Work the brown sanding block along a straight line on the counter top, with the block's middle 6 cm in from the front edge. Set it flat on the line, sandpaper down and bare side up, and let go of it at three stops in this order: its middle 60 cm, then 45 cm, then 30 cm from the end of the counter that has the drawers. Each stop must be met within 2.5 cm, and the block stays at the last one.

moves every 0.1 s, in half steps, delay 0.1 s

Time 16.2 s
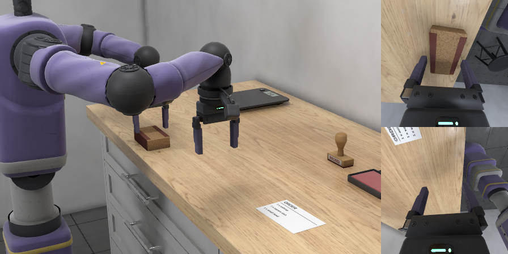C519 R507619556500600500409499459068e469575515 L468639646500600500409500459068e423583679

L496524501
L496514501
L497506500
L497502500
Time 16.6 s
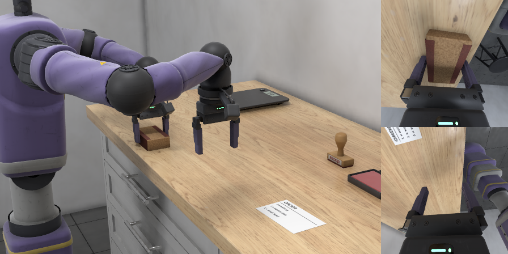C519 R507619556500600500409500459068e469575515 L467644646500600500409500459068e423585678

hold
L497498500500500500482
hold
hold
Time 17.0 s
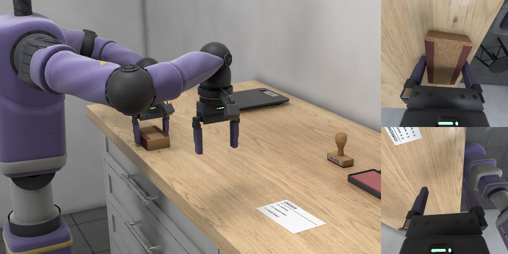C519 R507619556500600500409499459068e469575515 L467644646500600500409500460062e423585678

hold
L496500504
L489500521
L479500542
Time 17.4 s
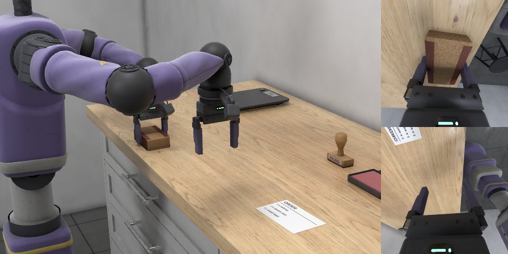C519 R507619556500600500409499459068e469575515 L467644647500600500409500460061e421585679

L468500566
L461500581
L459500588
L461500587
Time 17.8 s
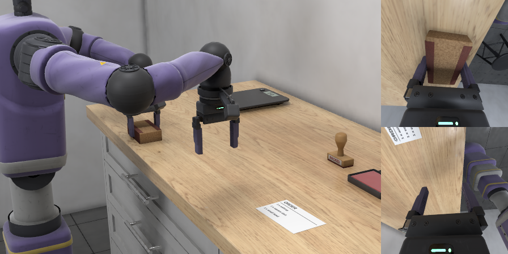C519 R507619557500600500409500459068e469575515 L460644664500600500409500460061e409583685

R497500500 L464500575
L470500561
L478500543e483488505
L487498524
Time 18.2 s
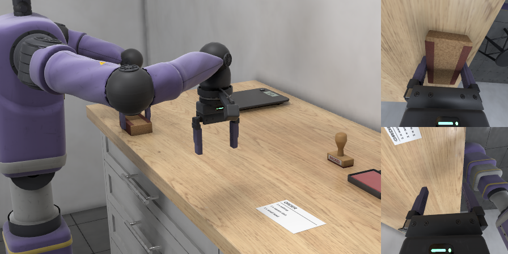C519 R507619557500600500409499459068e469575515 L453644678500600500409500460061e400580688

R497498500 L493498513
L496500507
hold
L497498500
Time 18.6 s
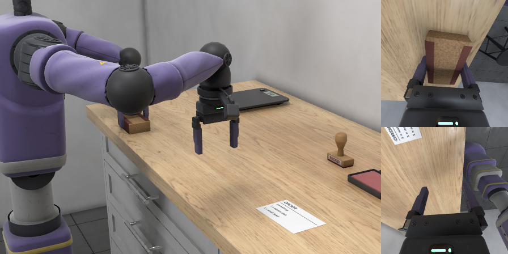C519 R507619557500600500409499459068e469575515 L453644680500600500409500459061e399580688

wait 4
L497500497
hold
hold
L499498499
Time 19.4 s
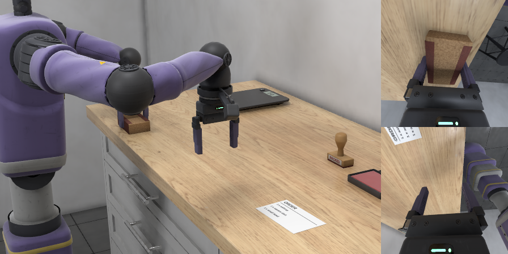C519 R507619557500600500409499459068e469575515 L453644680500600500409500460061e399580688

hold
L499498499500500500514
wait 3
L497496500
L497482500
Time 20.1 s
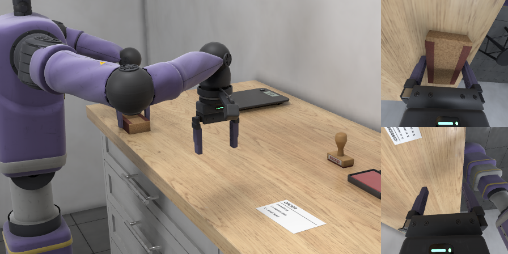C519 R507619557500600500409499459068e469575515 L453644680499600500409500460068e399580688

L496464498
L494438497
L490418493
L481416485
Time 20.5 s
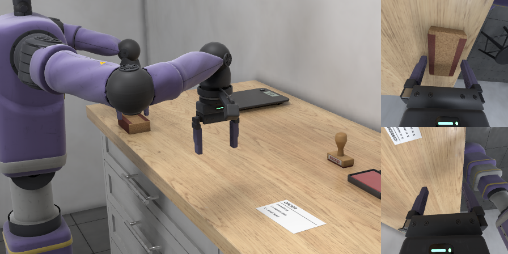C519 R507619557500600500409499459068e469575515 L452633679500600500409500460068e397576689

L474420481
L475438482
L481460485
L489480491
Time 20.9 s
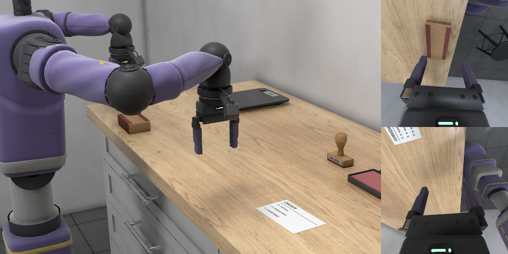C519 R507619557500600500409499459068e469575515 L447618676500600501409500460068e392572689

hold
hold
hold
L496498498
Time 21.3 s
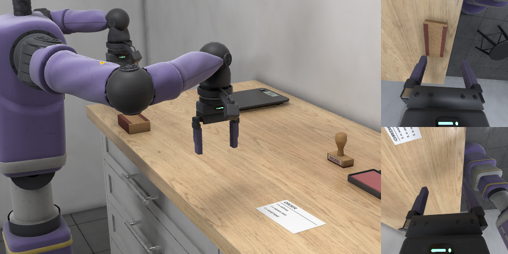C519 R507619557500600500409499459068e469575515 L447617675500600500409500460068e392571689

hold
hold
hold
hold
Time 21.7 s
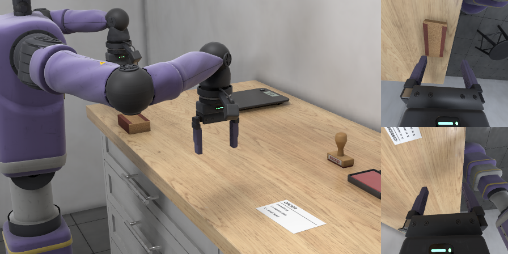C519 R507619557500600500409499459068e469575515 L447616675500600500409500460068e392571689

hold
hold
hold
hold
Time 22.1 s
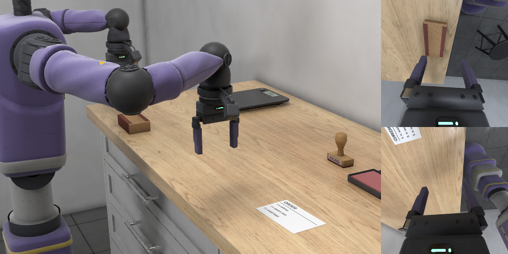C519 R507619557500600500409499459068e469575515 L447616675499600500409500460068e392571689

done
